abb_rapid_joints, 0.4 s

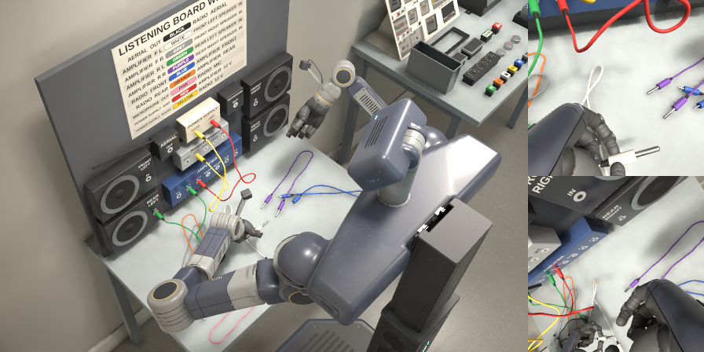R joints 56 55 -51 97 85 -101 97, 466 -169 293, -12 94 -31, 44 -23 -87, 12, tips 17 27 107, 17 66 108, 6 43 74, -10 40 66, -21 39 60. L joints 46 70 -114 100 70 -41 74, 393 30 72, -44 -54 -71, -87 8 48, 2, tips 18 -35 106, 20 -57 108, 6 -46 62, -10 -43 55, -22 -42 50. Torso joints 570. Base. Camera -272 718 1571, 42 -45 -79, -71 -70 2
T_ROB_R: MoveAbsJ [56.2,54.9,-51.0,96.5,85.5,-100.6,96.6], vmax, fine, tool0;
T_ROB_R: g_MoveTo 12.4;
T_ROB_R: Set_thumb [17.5,27.4,106.7];
T_ROB_R: Set_index [17.3,66.2,108.2];
T_ROB_R: Set_middle [6.2,43.4,73.9];
T_ROB_R: Set_ring [-9.7,40.2,65.9];
T_ROB_R: Set_little [-21.0,39.4,59.6];
T_ROB_L: MoveAbsJ [46.1,69.7,-113.9,100.3,70.2,-41.5,74.1], vmax, fine, tool0;
T_ROB_L: g_MoveTo 1.6;
T_ROB_L: Set_thumb [17.6,-34.5,106.2];
T_ROB_L: Set_index [19.6,-56.6,108.0];
T_ROB_L: Set_middle [6.4,-45.7,62.1];
T_ROB_L: Set_ring [-10.2,-42.9,55.4];
T_ROB_L: Set_little [-22.2,-41.7,50.3];
Set_torso [569.8];
Set_base [0.0,0.0,0.0];

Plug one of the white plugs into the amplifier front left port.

T_ROB_R: g_MoveTo 11.9;
T_ROB_R: Set_thumb [17.6,28.1,107.2];
T_ROB_R: Set_index [17.2,65.9,108.1];
T_ROB_R: Set_middle [6.2,43.2,73.8];
T_ROB_R: Set_ring [-9.7,40.2,65.2];
T_ROB_R: Set_little [-21.6,39.5,58.9];
T_ROB_L: MoveAbsJ [49.5,69.1,-111.2,101.1,66.4,-46.8,90.3], vmax, fine, tool0;
T_ROB_L: g_MoveTo 0.1;
T_ROB_L: Set_thumb [18.5,-42.6,102.2];
T_ROB_L: Set_index [20.4,-48.4,103.8];
T_ROB_L: Set_middle [6.5,-45.7,62.0];
T_ROB_L: Set_ring [-10.6,-42.5,55.8];
T_ROB_L: Set_little [-21.8,-41.7,50.2];
